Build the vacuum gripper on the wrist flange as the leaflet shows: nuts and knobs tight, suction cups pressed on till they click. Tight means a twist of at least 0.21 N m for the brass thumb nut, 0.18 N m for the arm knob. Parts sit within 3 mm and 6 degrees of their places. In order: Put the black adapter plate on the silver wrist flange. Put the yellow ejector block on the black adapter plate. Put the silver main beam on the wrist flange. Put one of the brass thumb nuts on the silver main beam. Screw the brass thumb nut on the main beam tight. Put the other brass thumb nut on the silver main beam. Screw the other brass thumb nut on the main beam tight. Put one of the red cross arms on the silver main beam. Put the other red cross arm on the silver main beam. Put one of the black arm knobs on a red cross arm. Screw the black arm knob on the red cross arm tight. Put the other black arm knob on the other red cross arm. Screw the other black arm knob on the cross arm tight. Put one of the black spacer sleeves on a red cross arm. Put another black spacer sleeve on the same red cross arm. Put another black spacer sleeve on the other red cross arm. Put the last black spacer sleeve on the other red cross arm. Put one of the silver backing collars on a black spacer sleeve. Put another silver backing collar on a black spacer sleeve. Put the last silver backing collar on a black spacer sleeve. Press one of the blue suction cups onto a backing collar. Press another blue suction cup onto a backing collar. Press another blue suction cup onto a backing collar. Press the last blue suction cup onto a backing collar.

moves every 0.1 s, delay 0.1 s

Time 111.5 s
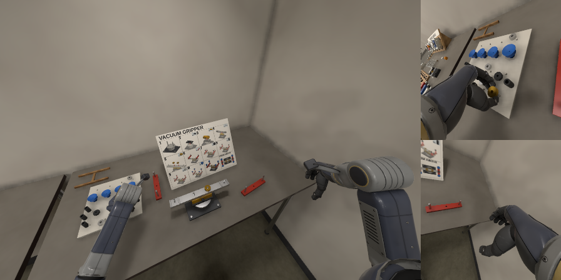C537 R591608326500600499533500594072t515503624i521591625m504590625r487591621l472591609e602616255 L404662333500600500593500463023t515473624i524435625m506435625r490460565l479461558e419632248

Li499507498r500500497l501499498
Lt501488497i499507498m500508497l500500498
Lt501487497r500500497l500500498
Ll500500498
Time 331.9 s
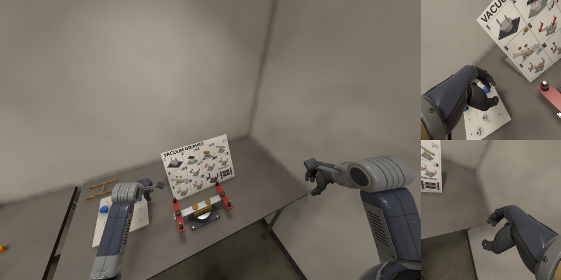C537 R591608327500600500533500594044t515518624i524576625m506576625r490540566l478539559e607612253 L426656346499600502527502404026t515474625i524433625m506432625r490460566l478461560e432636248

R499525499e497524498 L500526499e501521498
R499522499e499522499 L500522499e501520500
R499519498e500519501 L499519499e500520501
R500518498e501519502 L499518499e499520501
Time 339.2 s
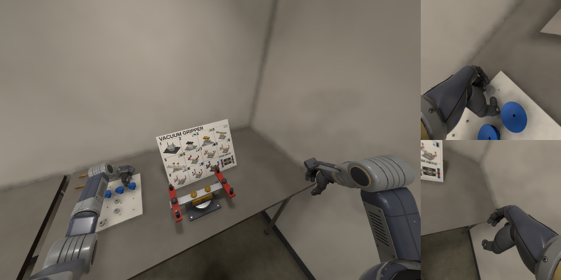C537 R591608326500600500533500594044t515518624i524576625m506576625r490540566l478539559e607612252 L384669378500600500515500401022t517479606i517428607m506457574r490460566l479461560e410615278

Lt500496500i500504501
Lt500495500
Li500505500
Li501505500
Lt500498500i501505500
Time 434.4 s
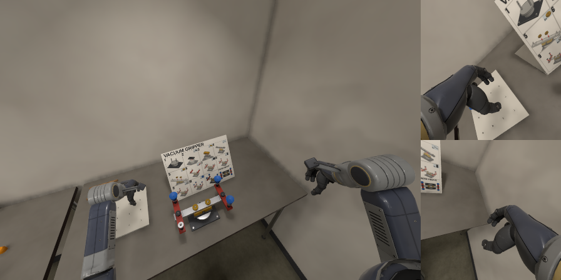C537 R591608327500600500533500594044t515518624i524576625m506576625r490540566l478539559e607612252 L406658345500600500527500404056t515489625i524418625m506417625r490460566l479460559e433635251

L450516498500497501500
L450515498500496500500
L450515499500496500500
L450516500501496501500
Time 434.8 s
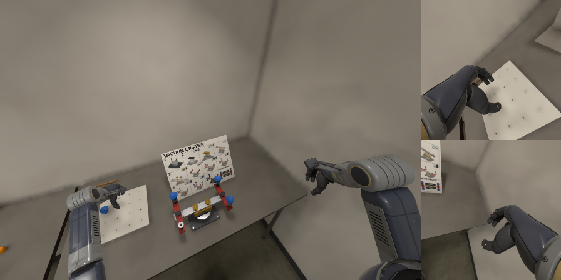C537 R591607327500600500533500594044t515518624i524576625m506576625r490540566l478539559e607612252 L384665345500600499532499405056t515489625i524418625m506417625r490460566l479460559e427633254

L452518499501496501500
L456520498500496500500e478489509
L466522499500497500500e481490507
L476523499501498501500
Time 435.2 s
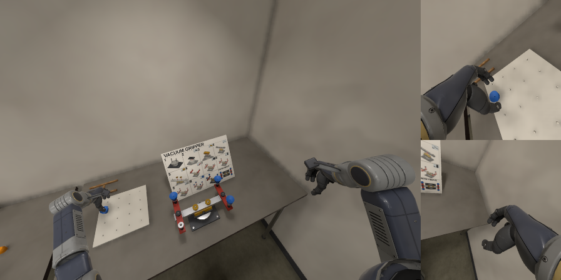C537 R591607326500600500533500594044t515518624i524576625m506576625r490540566l478539559e607612252 L363673345500600499537499407056t515489625i524418625m506417625r490460566l479460559e418629259

L488520498
L496514498500499501500
L500507499
hold
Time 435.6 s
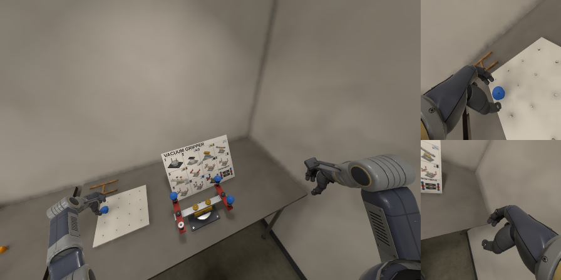C537 R591607326500600500533500594044t515518624i524576625m506576625r490540566l478539559e607612252 L356682344500600500539500408056t515489625i524418625m506417625r490460566l479460559e414627261

hold
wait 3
L501499499
hold
hold
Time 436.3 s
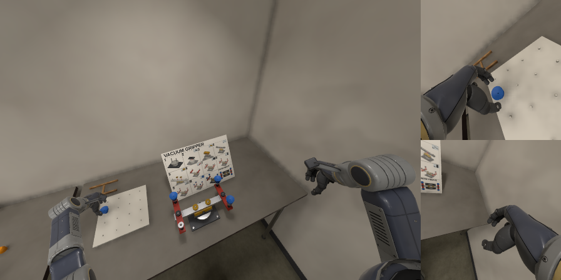C537 R591607326500600500533500594044t515518624i524576625m506576625r490540566l478539559e607612252 L356683345499600500539500408056t515489625i524418625m506417625r490460566l479460559e414627261

hold
L500505499
L500511499
L500512499
L500511499
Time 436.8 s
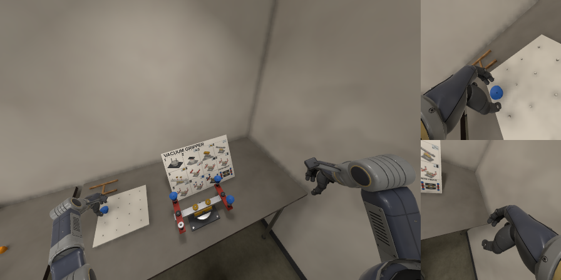C537 R591607326500600500533500594044t515518624i524576625m506576625r490540566l478539559e607612253 L356685345499600499539500408056t515489625i524418625m506417625r490460566l479460559e414627261

L500509499
L500506500
hold
hold
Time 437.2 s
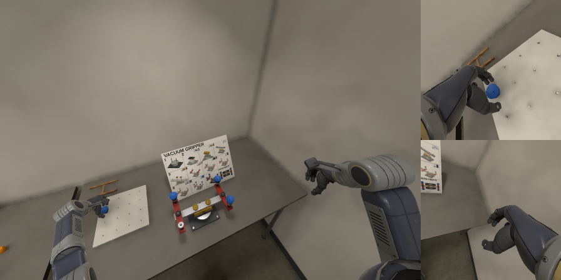C537 R591607326500600500533500594044t515518624i524576625m506576625r490540566l478539559e607612252 L356689345499600499539500408056t515489625i524418625m506417625r490460566l479460559e414626262

hold
Lt500492500i500509500m500509500
Lt500489500i500512500m500512500
Lt500489500i500512500m500512500
Lt500489500i500511500m500511500
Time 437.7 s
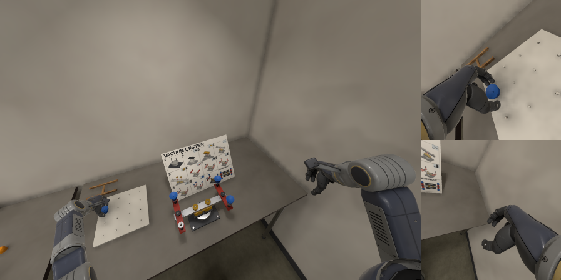C537 R591607326500600500533500594044t515518624i524576625m506576625r490540566l478539559e607612252 L356689345499600500539500408042t515483625i524425625m506425626r490460566l479460559e414626262

Lt500491500i500505500m500505500
Lt500497499i499501500m500502499
Lt501489496i498504498m500505497r500500498l500500499
Lt502482494i498508497m500509496r500500497l500500497
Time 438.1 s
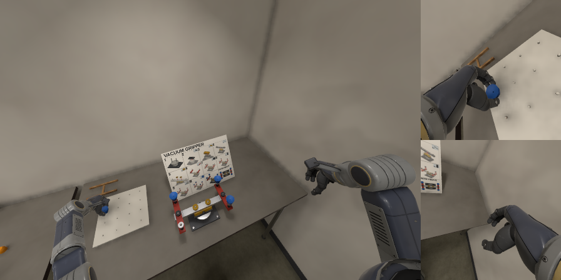C537 R591607326500600500533500594044t515518624i524576625m506576625r490540566l478539559e607612253 L356689345499600500539500408032t515478625i524431626m506431626r490460566l479460559e414626262

Lt502480495i499509498r500500497
Lt501480495i499510498m500510497r500500497l501499498
Lt501481495r500500497l501499498
Ll501499498
